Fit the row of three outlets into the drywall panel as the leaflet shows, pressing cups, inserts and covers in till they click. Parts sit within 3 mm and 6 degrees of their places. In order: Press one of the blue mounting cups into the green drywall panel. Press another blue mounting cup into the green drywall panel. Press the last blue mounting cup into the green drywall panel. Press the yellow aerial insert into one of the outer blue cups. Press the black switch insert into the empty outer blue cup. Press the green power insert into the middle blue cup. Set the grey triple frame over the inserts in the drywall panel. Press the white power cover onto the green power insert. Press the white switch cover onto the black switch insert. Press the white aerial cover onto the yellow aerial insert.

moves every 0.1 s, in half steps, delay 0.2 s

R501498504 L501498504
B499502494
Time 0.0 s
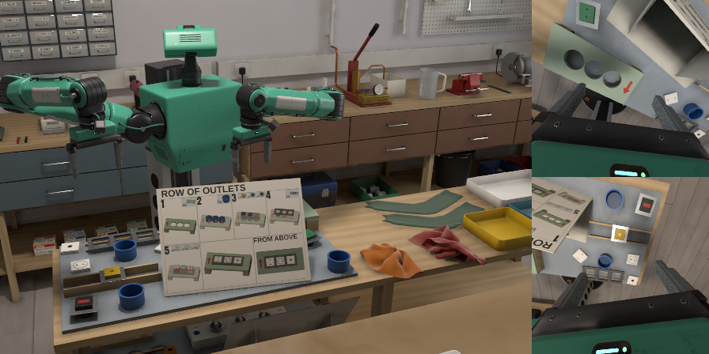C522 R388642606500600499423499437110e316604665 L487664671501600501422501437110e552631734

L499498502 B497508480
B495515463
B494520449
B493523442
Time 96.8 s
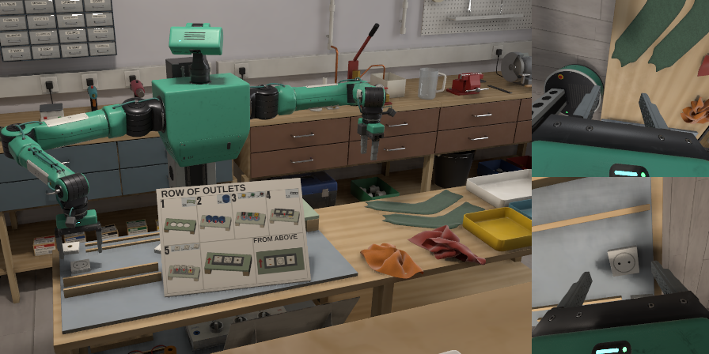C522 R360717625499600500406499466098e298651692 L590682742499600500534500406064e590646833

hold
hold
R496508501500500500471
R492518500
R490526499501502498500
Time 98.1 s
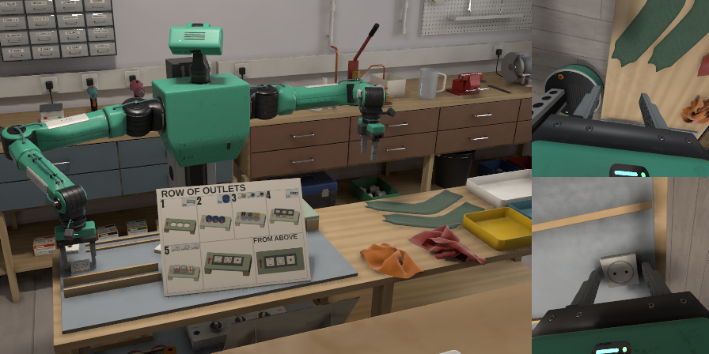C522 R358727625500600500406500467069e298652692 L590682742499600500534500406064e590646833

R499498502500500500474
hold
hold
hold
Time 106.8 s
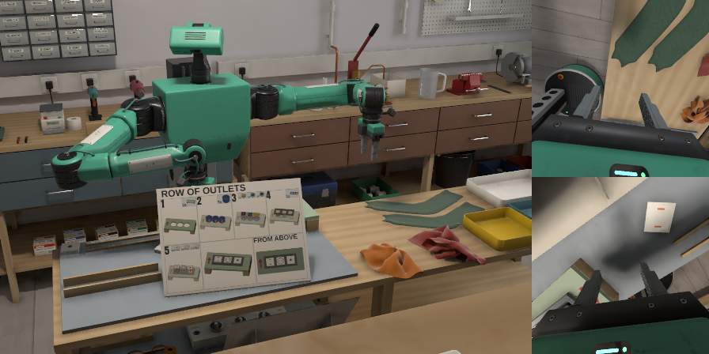C522 R438706662501600500402501522063e344659656 L590682742499600500534500406064e590646834

R432532469500516500500
R454534480500510500500
R478530491
R492520498
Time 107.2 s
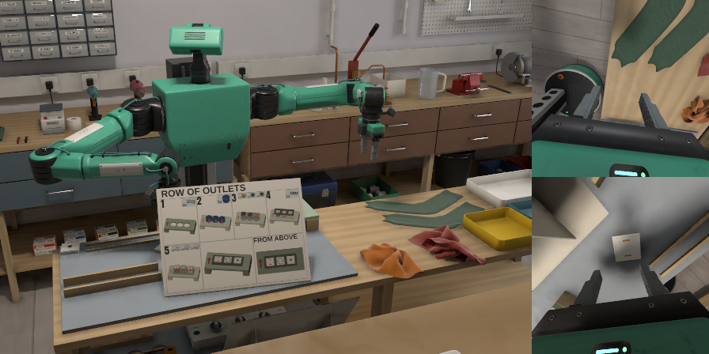C522 R421713654500600500406500535063e329659663 L590682742499600500534500406064e590646834

hold
R498500501
hold
R499500502500502500500
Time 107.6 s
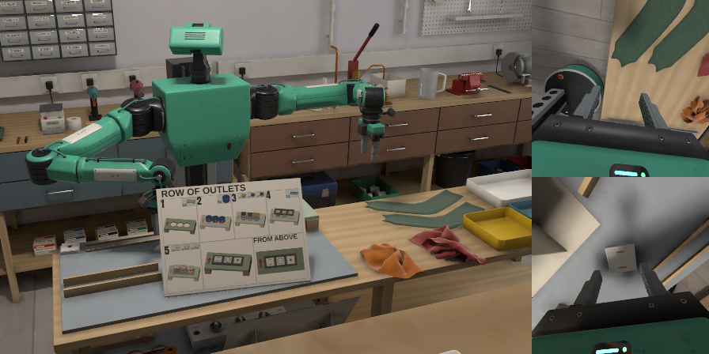C522 R420717653500600500407500536063e328660664 L590682742499600500534500406064e590646833

hold
hold
R496512499500500500506
R493526496
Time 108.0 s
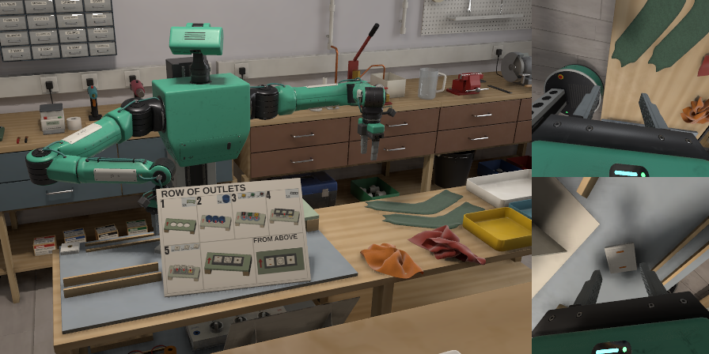C522 R420717653500600500407500537063e328661664 L590682742499600500534500406064e590646833

R493536496500502500500
R492536498
R496530499
R498520499
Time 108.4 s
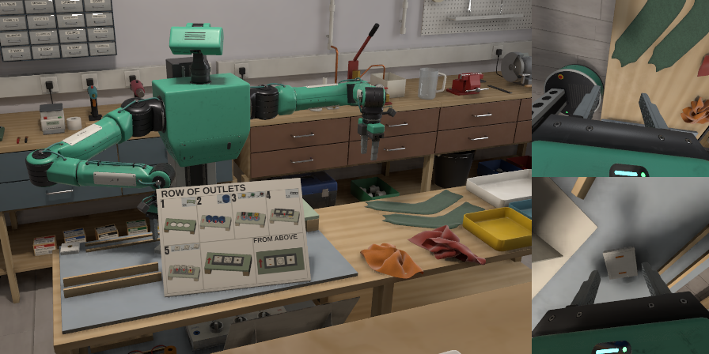C522 R419723652499600500407499537069e328663665 L590682742499600500534500406064e590646833

hold
R498502501
hold
hold
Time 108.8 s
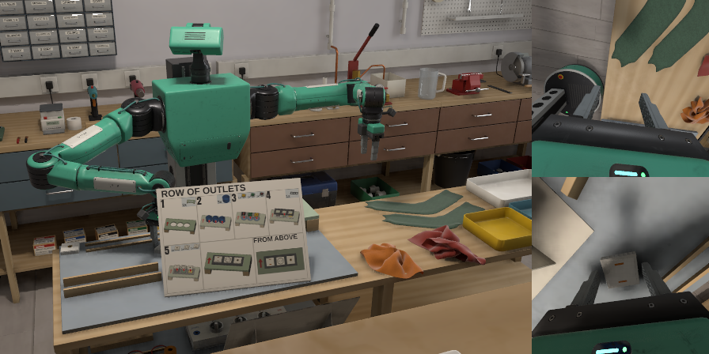C522 R418727652499600500407500538069e328664665 L590682742499600500534500406064e590646833

R499498502501500498474
hold
hold
hold
R498496501
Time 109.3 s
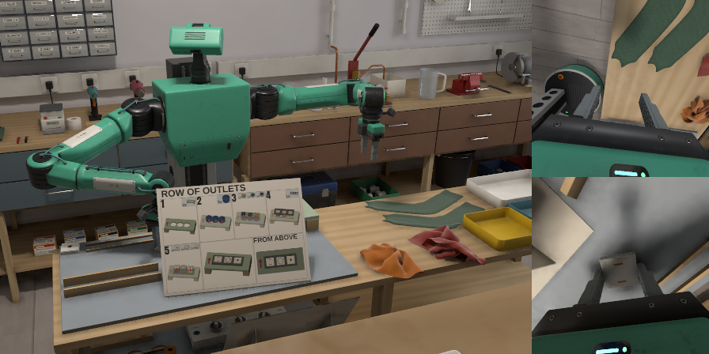C522 R418727652500600500407500538054e328664665 L590682742499600500534500406064e590646833

R498482501
R501466502
R519448512498492499500e522480484
R541438523499484502500
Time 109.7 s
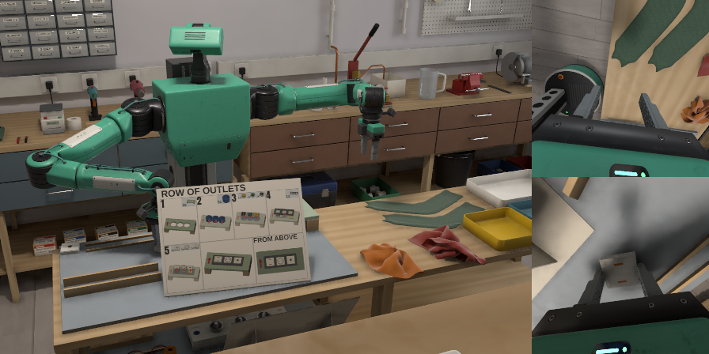C522 R419723652500600500407500538054e327663665 L590682742499600500534500406064e590646833

R565440534499476502500
R582448541500472500500
R589458546500470500500
R590466548500468500500
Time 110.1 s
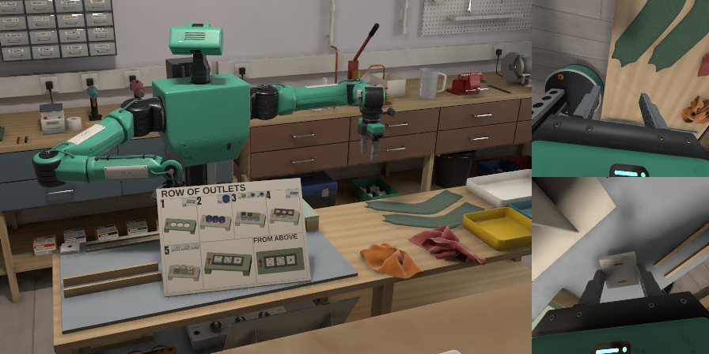C522 R432711659500600500402500522054e340660657 L590682742499600500534500406064e590646833

R591470551500466500500e607492465
R594470549501466498500e613484471
R594472549501466498500
R594476549500468500500
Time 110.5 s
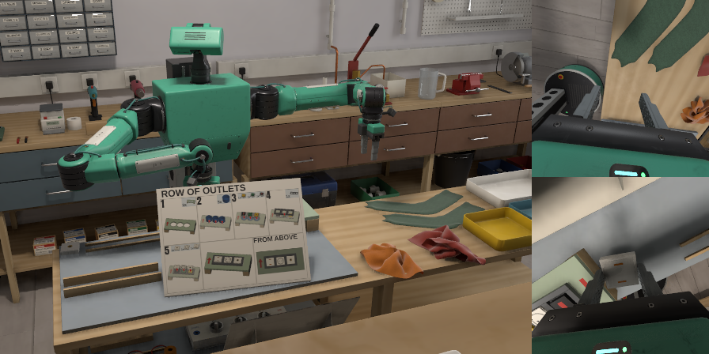C522 R453704669500600500400500497054e364658649 L590682742499600500534500406064e590646833

R592480549498470499500
R588488547501472498500
R574498539501478498500
R556510529501484498500
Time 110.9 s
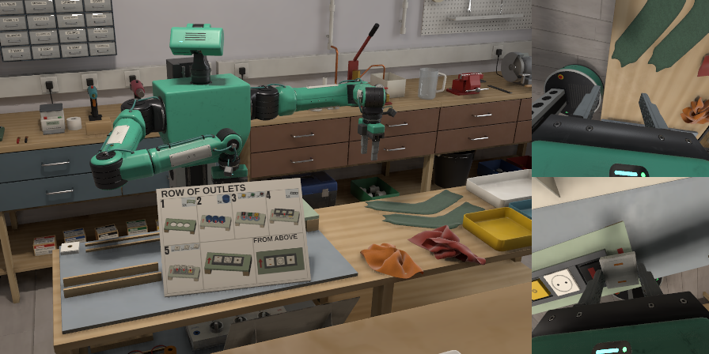C522 R474700679500600500403500474054e388657648 L591682742499600500534500406064e590646833

R532518520
R512520510498496499500
R501512502
R499504502501500498500
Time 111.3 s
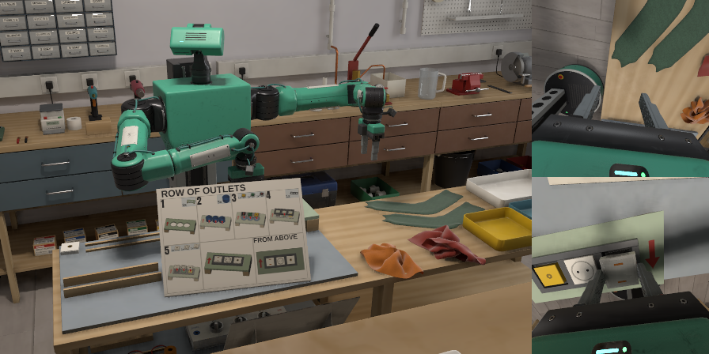C522 R482704683500600500406500467054e398659649 L591682742499600500534500406064e590646833

hold
hold
R496500501502500501500
R496504501
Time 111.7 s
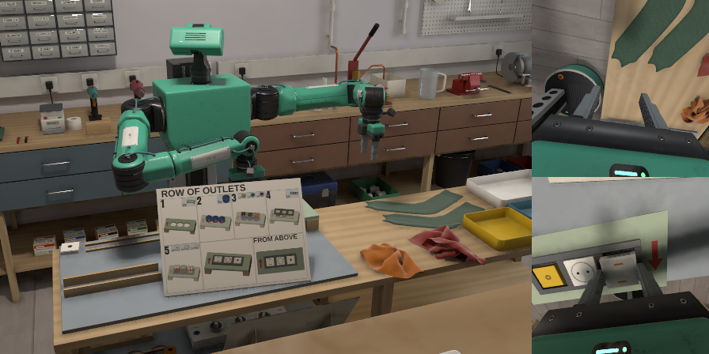C522 R483705683501600500406501467054e398659649 L590682742499600500534500406064e590646833

R498508499502502501500
R498508499
R498508501
R498508501
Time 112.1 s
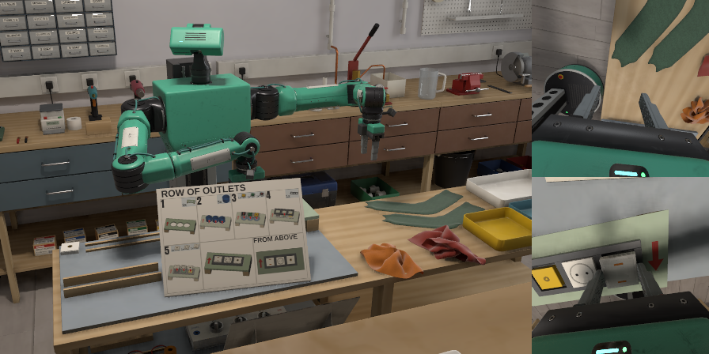C522 R483706683500600501405501467054e398660649 L591682742499600500534500406064e590646833

R498508501
R498506501
R498504501
R498506501
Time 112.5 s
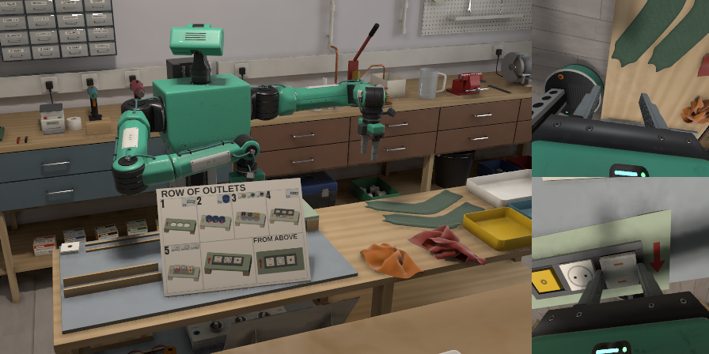C522 R483708683500600501405500467054e397661649 L591682742499600500534500406064e590646833

R498506501
hold
hold
R498504501
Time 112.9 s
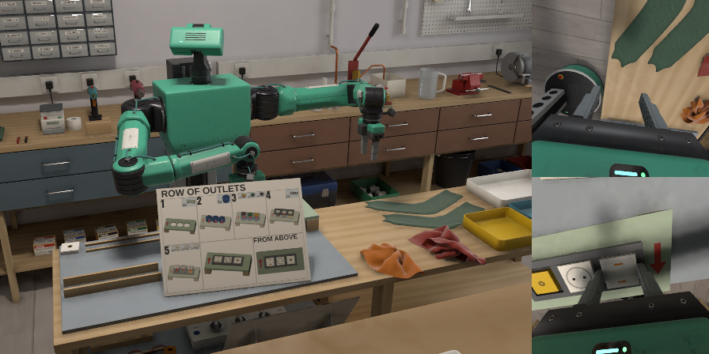C522 R482709683500600501405500467054e397662649 L591682742499600500534500406064e590646833

R498508501
R498512501
R498510501
R499504502
R499498502
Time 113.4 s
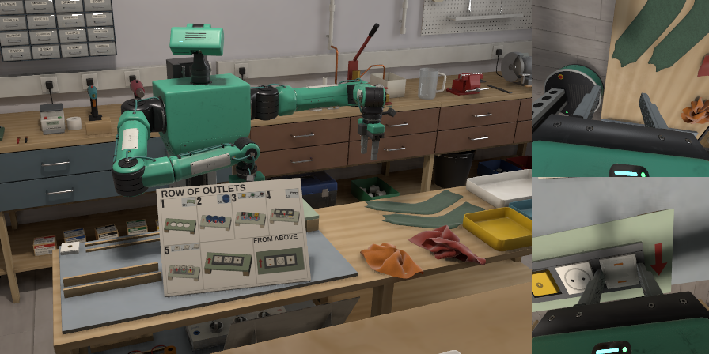C522 R482711683500600501405500467054e397663649 L590682742499600500534500406064e590646833

R499496502
hold
hold
R499496502500500500514
R499496502500500500509
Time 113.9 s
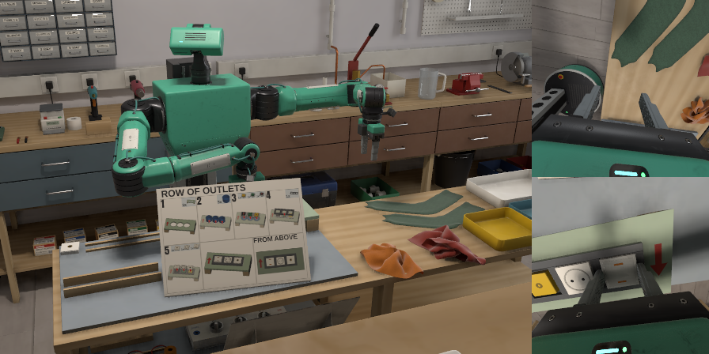C522 R482711683500600501405500467054e397663649 L590682742499600500534500406064e590646833

hold
hold
R496488501e497488497
R494472500500498500500
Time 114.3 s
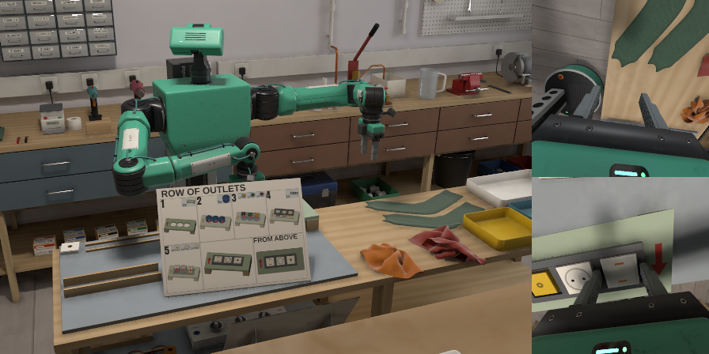C522 R483710683500600501405500467063e398663649 L591682742499600500534500406064e590646833

R476460497500492500500
R447454488500486500500
R416460481500478500500
R396476477500472500500
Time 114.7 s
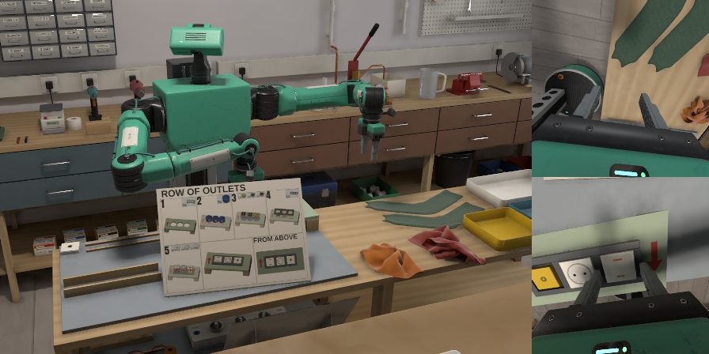C522 R479704683500600501407500463063e392658648 L591682742499600500534500406064e590646833

R386492476500470500500
R385502474499468502500
R385506474501466502500
R384508475501464502500e374492529
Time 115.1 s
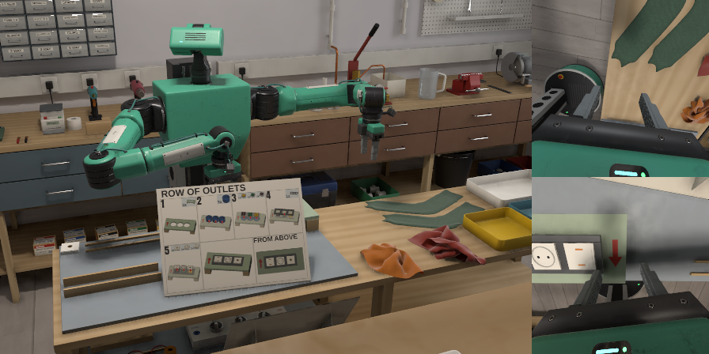C522 R457700678501600501416501445063e368657648 L590682742499600500534500406064e590646833

R384510475499464502500
R386508476500464500500
R387508474500462500500
R385508474499462502500
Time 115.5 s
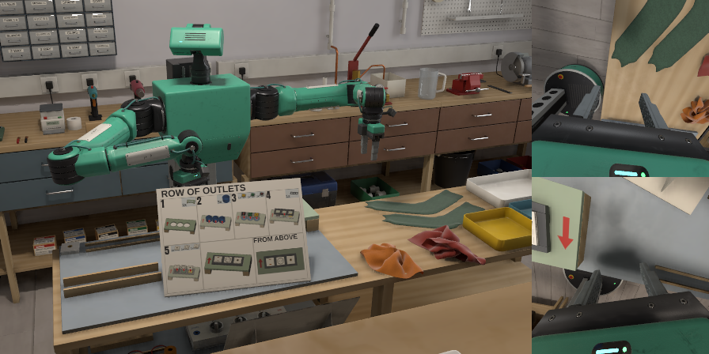C522 R433702672500600501434500425063e339656657 L590682742499600500534500406064e590646833

R387508474499462502500
R386508476499462502500
R386508476499462502500
R387508474502462501500
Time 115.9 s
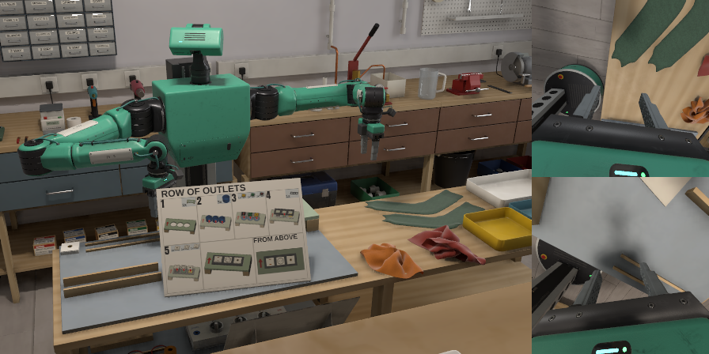C522 R408703667500600500458500409063e313653674 L590682742499600500534500406064e590646833

R387508474502462501500
R389508475500462500500
R389508475498464499500
R389510475499466502500
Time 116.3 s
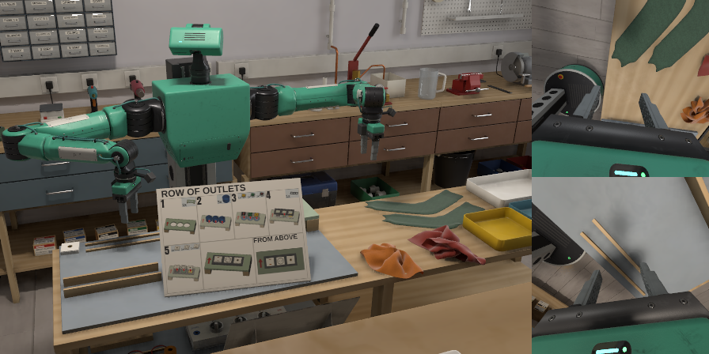C522 R383705661500600501486501401063e296648697 L590682742499600500534500406064e590646833

R389514475499468502500
R392518476500470500500
R404522479500474500500e478486560
R422530483500478500500e488494538
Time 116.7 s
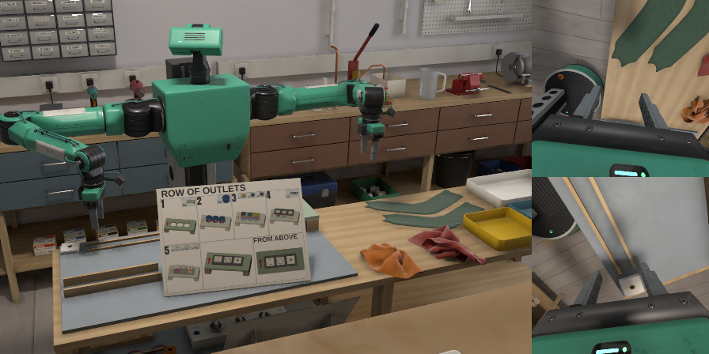C522 R359708655500600500511500401063e287642715 L590682742499600500534500406064e590646833

R447532488498484499500e496496520
R472532496
R490520499499498502500
R498508501
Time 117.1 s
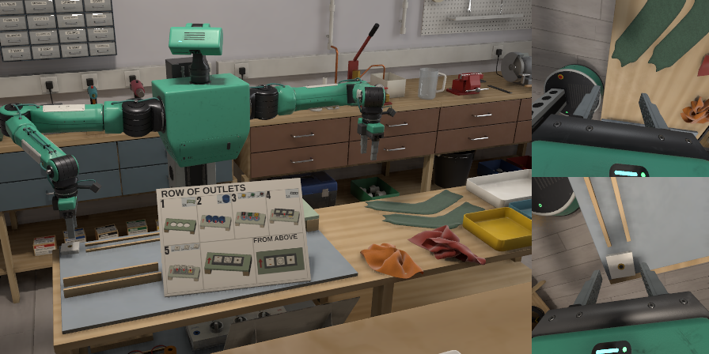C522 R344715652501600500525500403063e285641721 L590682742499600500534500406064e590646833

hold
hold
hold
hold
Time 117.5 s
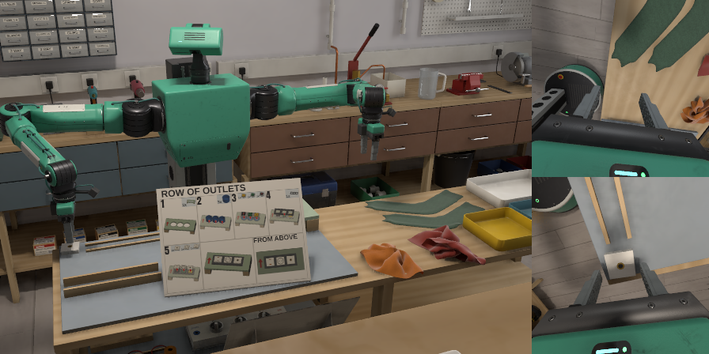C522 R343717652500600500525500403063e286641721 L590682742499600500534500406064e590646833

hold
R502498501
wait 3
R497508503500500500506
R495516503
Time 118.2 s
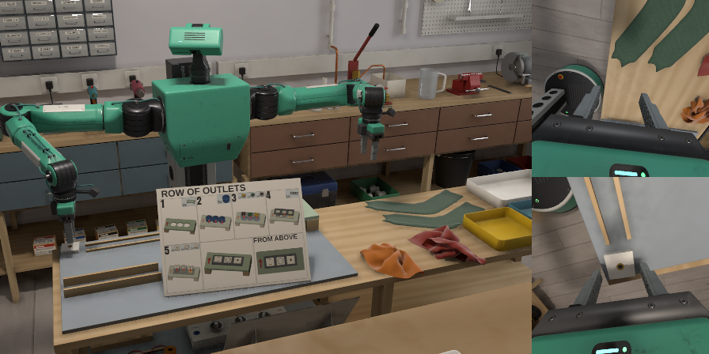C522 R343717652500600500525500403063e286641720 L590682742499600500534500406064e590646833

R491524502
R490530499498502499500
R494528500
R498522501
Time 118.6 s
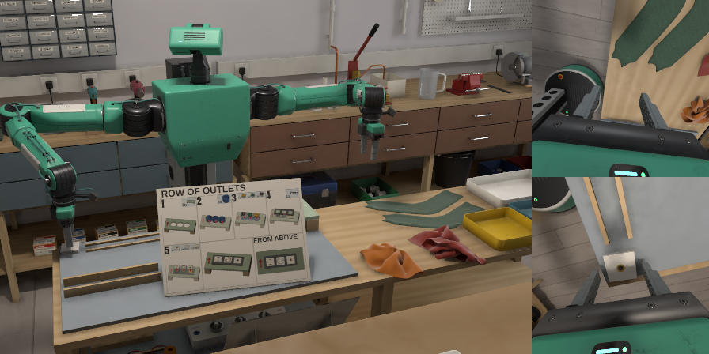C522 R342722652500600500524500403069e286641720 L590682742499600500534500406064e590646833

R499516502
R499510502
R499504502
hold
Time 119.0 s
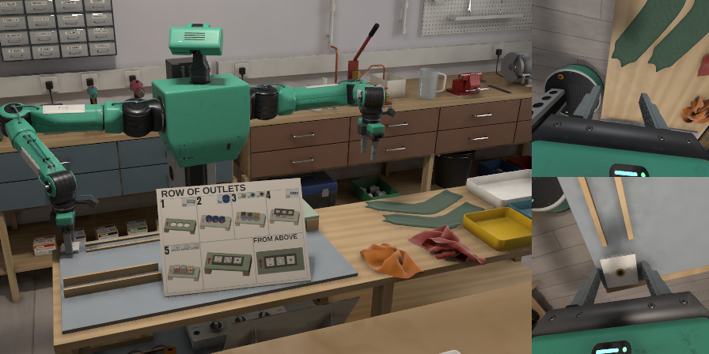C522 R342726652500600500524500403069e286641719 L590682742499600500534500406064e590646833

hold
R499498502501500498474
hold
R499500502500500500500
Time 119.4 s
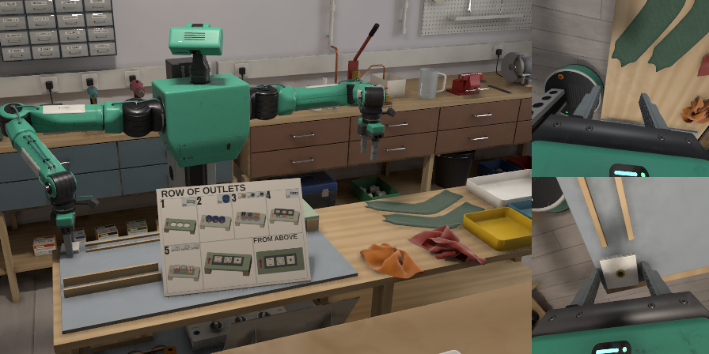C522 R342726652500600500524500403056e286641719 L590682742499600500534500406064e590646833

hold
R499496502
R501480502
R507460504500502500500
R534444510500510500500
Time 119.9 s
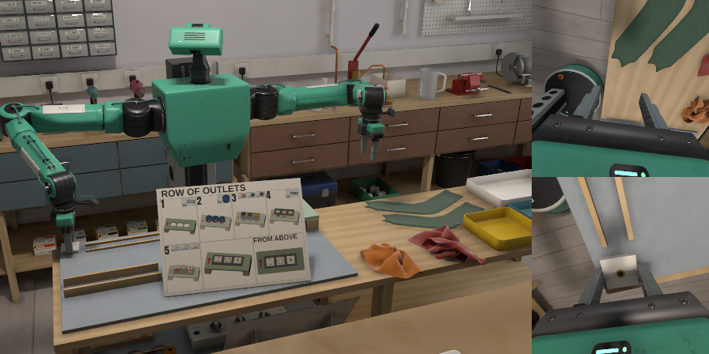C522 R342726652500600500524500403054e286641720 L590682742499600500534500406064e590646833

R565440520500516500500
R592450526500520500500
R608464529500524500500
R616476531500526500500
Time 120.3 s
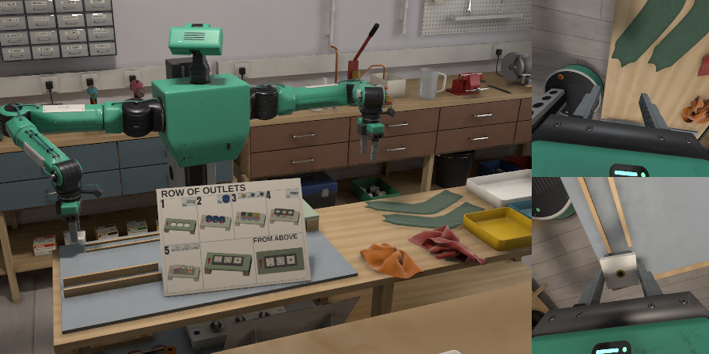C522 R352714655500600499516499401054e287642716 L590682742499600500534500406064e590646833

R617484533500526500500
R615486533500528500500
R615488533500528500500e566528392
R616488531501530498500e579520392
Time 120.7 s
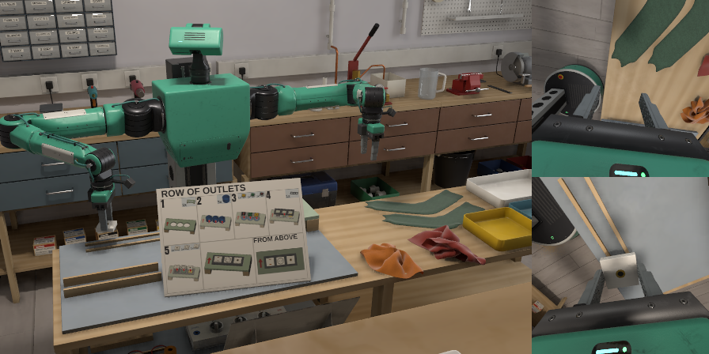C522 R378710661499600500496500400054e296649696 L590682742499600500534500406064e590646833

R618486531499532498500
R617486533499532498500
R615486533501532498500
R616486531501532498500
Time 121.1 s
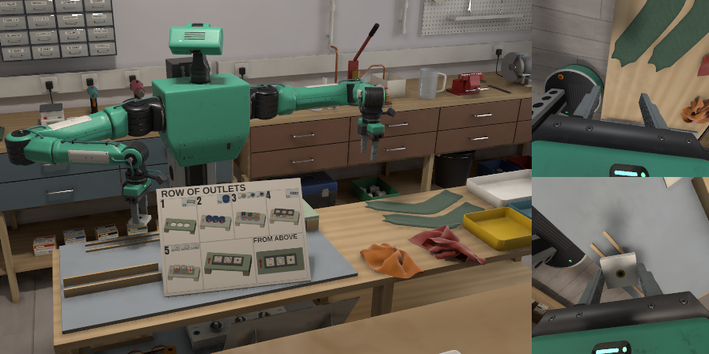C522 R404707667500600499474499404054e315654673 L590682742499600500534500406064e590646833

R618488531500532500500e634510417
R617488533500532500500
R615486533501532498500
R615486533499532498500
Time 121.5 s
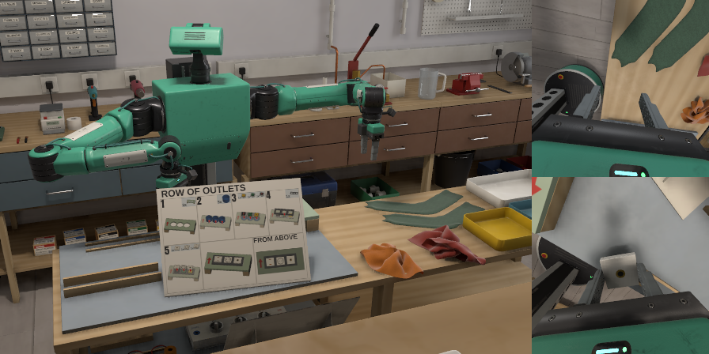C522 R430705674499600500451499413054e344657655 L590682742499600500534500406064e590646833

R615486533499532498500
R615488533501532498500
R616488531501532498500e631492489
R616486531499530498500e628490499
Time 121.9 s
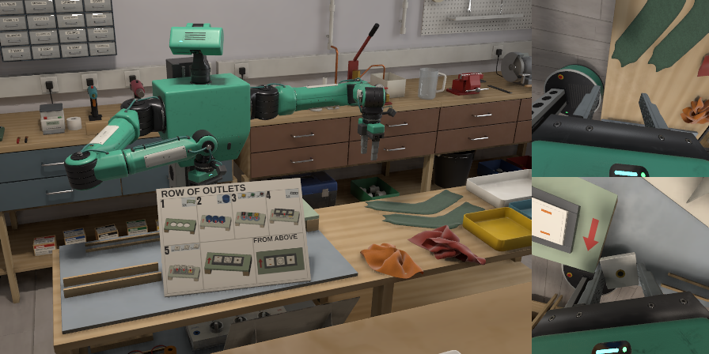C522 R456702680499600500432499427054e375658648 L591682742499600500534500406064e590646833

R614486530499528498500e626496511
R614486530499528498500e620494517
R615488533501528498500e620492526
R616492531501526498500e614494532
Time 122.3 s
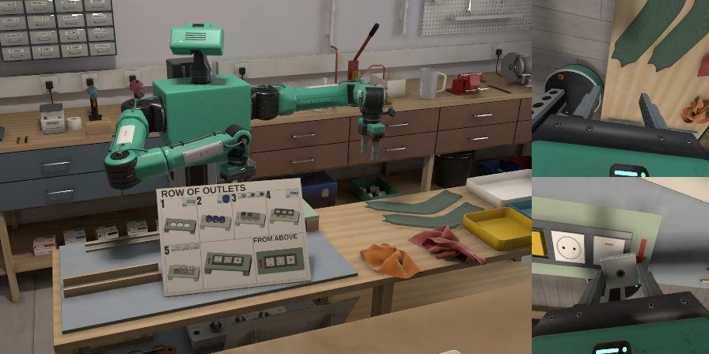C522 R482700687499600500417499444054e403656650 L591682742499600500534500406064e590645834

R612496530499522498500e605496538
R597508525499520496500e590504540
R577518521499516496500e567504533
R545526511499510498500e541512523
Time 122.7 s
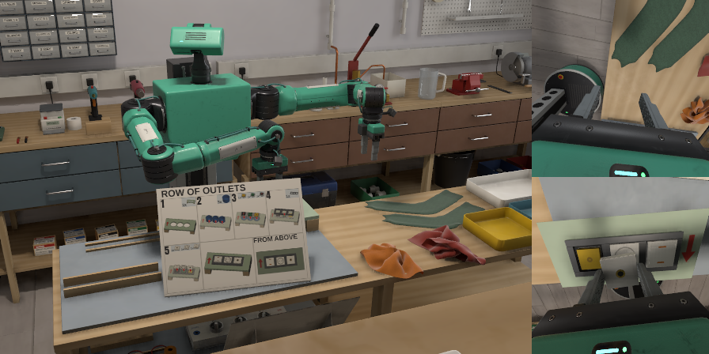C522 R507699693499600500408499460054e426655658 L591682742499600500534500406064e590645833

R520526504e517518512
R504516499501502498500e503510503
Re498502499
hold
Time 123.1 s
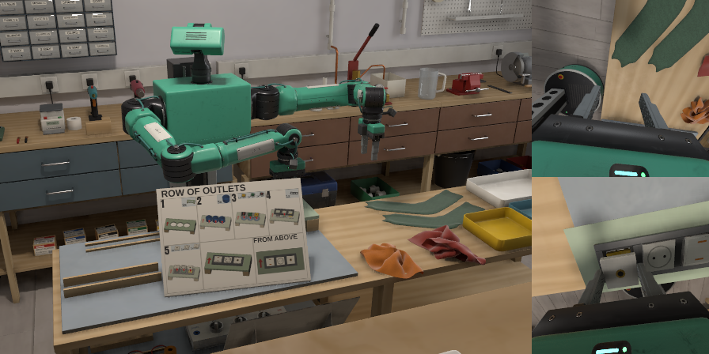C522 R516704696500600500406500466054e432657661 L591682742499600500534500406064e590646833

hold
hold
hold
R496498499
